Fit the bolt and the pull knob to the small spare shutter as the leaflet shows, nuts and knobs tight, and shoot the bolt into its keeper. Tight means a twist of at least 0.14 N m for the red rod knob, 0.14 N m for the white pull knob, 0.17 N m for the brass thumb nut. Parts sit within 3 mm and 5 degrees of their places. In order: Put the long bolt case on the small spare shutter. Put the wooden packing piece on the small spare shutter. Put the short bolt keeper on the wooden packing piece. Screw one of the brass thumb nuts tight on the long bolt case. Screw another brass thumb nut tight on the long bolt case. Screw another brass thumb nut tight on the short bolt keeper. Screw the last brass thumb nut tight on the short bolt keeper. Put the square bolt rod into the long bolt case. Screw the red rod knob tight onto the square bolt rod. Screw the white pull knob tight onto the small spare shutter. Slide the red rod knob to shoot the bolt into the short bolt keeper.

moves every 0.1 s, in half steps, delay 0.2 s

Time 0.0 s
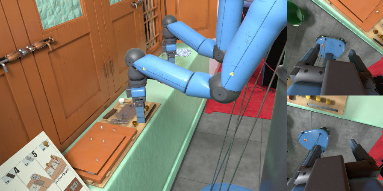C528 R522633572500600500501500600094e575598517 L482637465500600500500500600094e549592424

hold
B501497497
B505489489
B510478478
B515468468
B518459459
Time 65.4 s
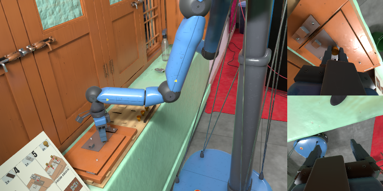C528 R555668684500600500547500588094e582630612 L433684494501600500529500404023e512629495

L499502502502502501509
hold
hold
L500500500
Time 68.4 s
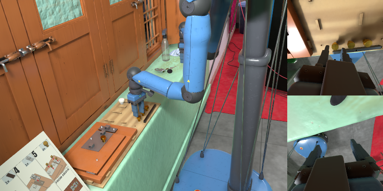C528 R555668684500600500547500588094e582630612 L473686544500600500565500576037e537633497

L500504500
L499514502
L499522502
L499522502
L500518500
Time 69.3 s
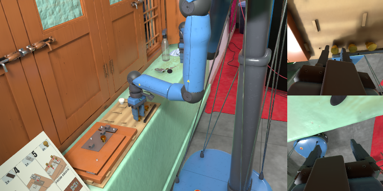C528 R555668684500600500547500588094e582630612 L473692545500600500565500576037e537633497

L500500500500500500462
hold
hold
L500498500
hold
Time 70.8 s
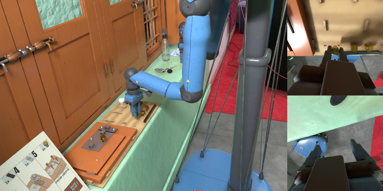C528 R555668684500600500547500588094e582630612 L467683540500600500547500588023e534633499

L427480446500400500500
L433484449499402502500
L434486447497402501500
L433488449498402499500
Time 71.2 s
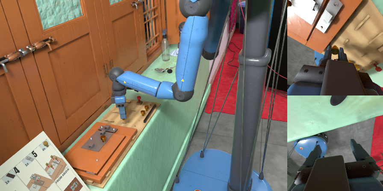C528 R555668684500600500547500588094e582630612 L451678528500600501475499597023e523632501

L432488451500402500500
L432492451499402502500
L429496447499402502500
L422502439499404502500
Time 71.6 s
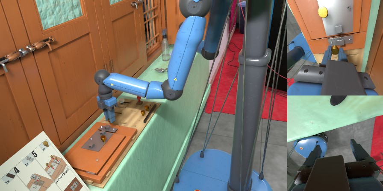C528 R555668684500600500547500588094e582630612 L436675516501600500415500553023e511629501

L421508437499410502500
L437518450499432502500
L458526471499458502500
L481518487499480502500
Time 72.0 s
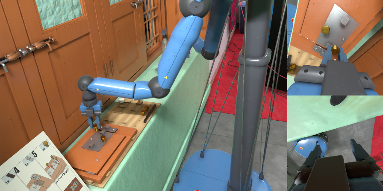C528 R555668684500600500547500588094e582630612 L419677503500600500401500487023e497623498

hold
L502498501
hold
hold
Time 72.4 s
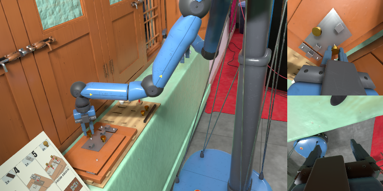C528 R555668684500600500547500588094e582630612 L415680501500600500404500473023e495622497

L501502503
L500506504
L501508503
L502508501
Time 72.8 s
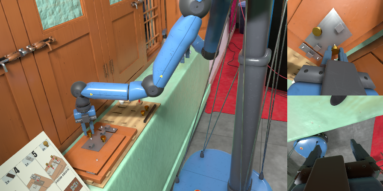C528 R555668684500600500547500588094e582630612 L415680501500600500404500474023e495622497

L503510499
L502510501500508500500
L502510501501550498500
L502510501501594498500
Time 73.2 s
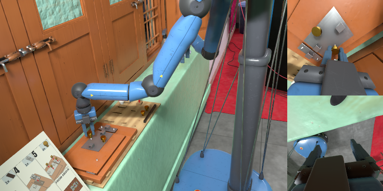C528 R555668684500600500547500588094e582630612 L415682501499600500403499474023e495622498

L503510499501614498500
L503510499500620500500
L503510499500620500500
L503510497500618500500
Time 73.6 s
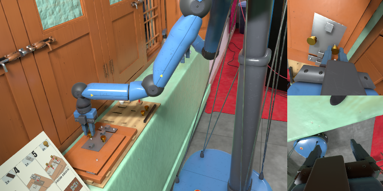C528 R555669684500600500547500588094e582630612 L416682502500600500409500542023e496622498

L503510497498618499500
L502510496498620499500
L502510496499620497500
L502510496501618498500
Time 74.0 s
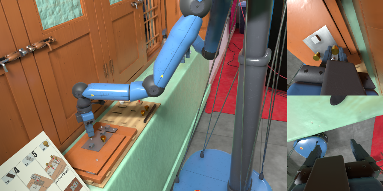C528 R555669684500600500547500588094e582630612 L416682502500600500476500597023e496622498

L502510496500618500500
L502510496500620500500
L501510498500620500500
L501510498500618500500
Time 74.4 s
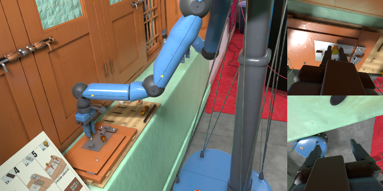C528 R555668684500600500547500588094e582630612 L416682501500600500561500579023e496622497

L498510499498618499500
L499506502499620497500
L501502503500620500500
L499502502500620500500
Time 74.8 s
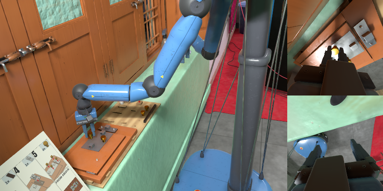C528 R555668684500600500547500588094e582630612 L416683500500600500600500502023e496622497

L499502502501618498500
L499502502501610498500
L499502502500570500500
L501502503500526500500
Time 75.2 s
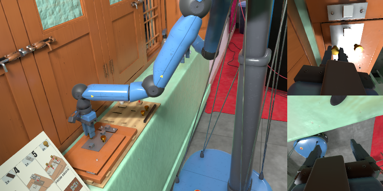C528 R555668684500600500547500588094e582630612 L416683501500600500565500424023e496622497

hold
hold
L502502501500500500514
L502502501500500500507
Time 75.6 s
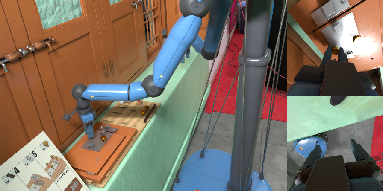C528 R555668684500600500547500588094e582630612 L416683501500600500547500412023e496622497

hold
hold
L499500502500490500500
L500498500500450500500
L500498500500406500500
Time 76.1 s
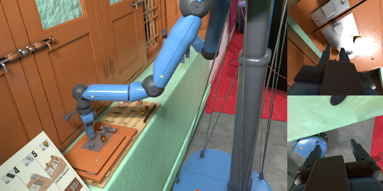C528 R555668684500600500547500588094e582630612 L416683501500600500550500413030e496622497

L500500500500386500500
L500500500500382500500
L500498500500382500500
L500498500500382500500
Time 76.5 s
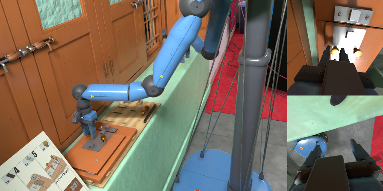C528 R555668684500600500547500588094e582630612 L416683501500600500597500475030e496622497

L502498501500382500500
L502500501500384500500
L502500501500384500500
L500500500500382500500
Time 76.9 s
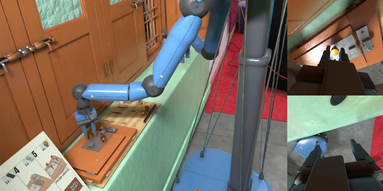C528 R555668684500600500547500588094e582630612 L416683501500600500580500560030e496622497

L500498500500382500500
L500498500500382500500
L500500500500382500500
L500500500500382500500
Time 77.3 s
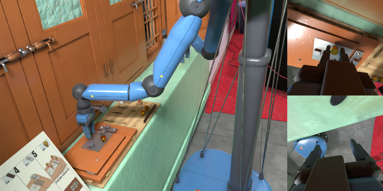C528 R555668684500600500547500588094e582630612 L416683501500600500503500600030e496622497

L498498499500384500500
L498498499500384500500
L501500498500382500500
L503500499499382502500
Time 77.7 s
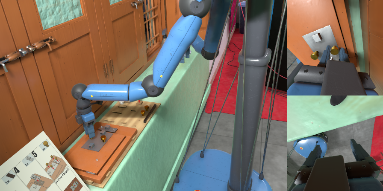C528 R555668684500600500547500588094e582630612 L416683501500600500424500565030e495622497

L502500501499382502500
L499500502500390500469
L500500500500432500500
hold
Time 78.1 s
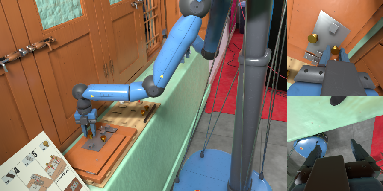C528 R555668684500600500547500588094e582630612 L416683501500600500401500484030e496622497

L500498500500498500500
hold
hold
L502498501500508500500
L500500500500548500500
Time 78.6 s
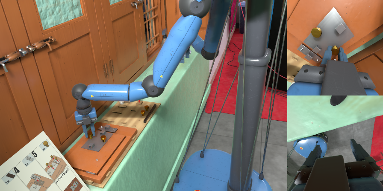C528 R555668684500600500547500588094e582630612 L416683501500600500403500474023e496622497

L500500500500594500500
L500500500500614500500
L500498500501616498500
L500500500501618498500
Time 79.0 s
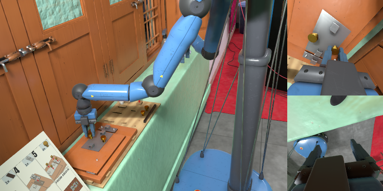C528 R555668684500600500547500588094e582630612 L416683501500600500402500522023e496622497

L499500502500618500500
L499500502500616500500
L497500501500618500500
L497500501500618500500
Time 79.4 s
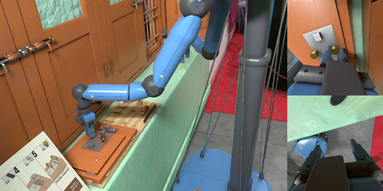C528 R555668684500600500547500588094e582630612 L416683501500600500455500590023e496622497

L497500501500618500500
L497500503500618500500
L498500504500618500500
L498500504502618501500
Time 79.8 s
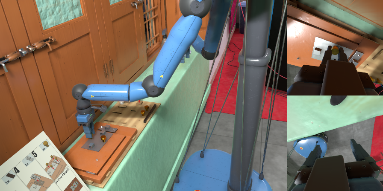C528 R555668684500600500547500588094e582630612 L416683501500600500542500591023e496622497

L498500504502618501500
L498500504502618501500
L498500504500618500500
L500500504500618500500
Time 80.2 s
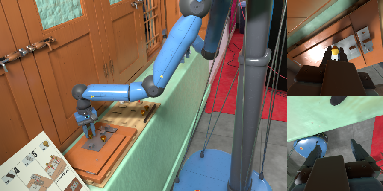C528 R555668684500600500547500588094e582630612 L416683501500600499597500524023e496622497

L500500504503618499500
L500500504501618498500
L500500504500610500500
L500500504500568500500
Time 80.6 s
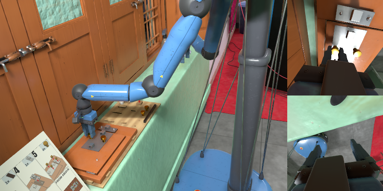C528 R555668684500600500547500588094e582630612 L416683501500600500579500439023e496622497

L502500505501524498500
hold
hold
L503500503500500500515
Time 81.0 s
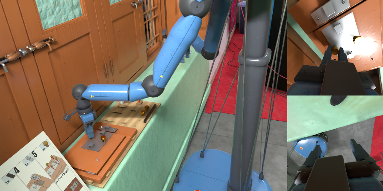C528 R555668684500600500547500588094e582630612 L416683501500600499548499412023e496622497

L503500503500500500507
hold
hold
L500500500501490498500
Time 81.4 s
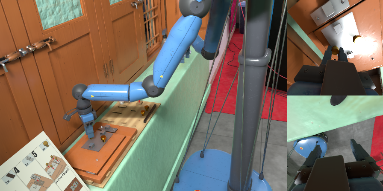C528 R555668684500600500547500588094e582630612 L416683501500600499547500412034e496622498

L500500500502450501500
L500500500500406500500
L501500498500386500500
L498498499500382500500
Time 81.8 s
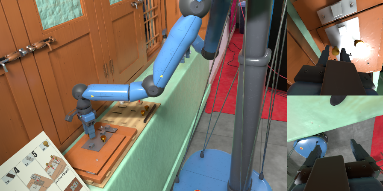C528 R555668684500600500547500588094e582630612 L416683501500600500576500435030e496622498

L501500498500382500500
L500500500500382500500
L502500501500382500500
L502498501500384500500
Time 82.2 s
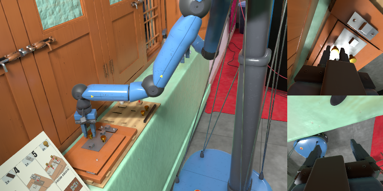C528 R555668684500600500547500588094e582630612 L416683501500600500598500519030e496622497

L503498499500382500500
L500500500500382500500
L500500500500384500500
L500498500500384500500
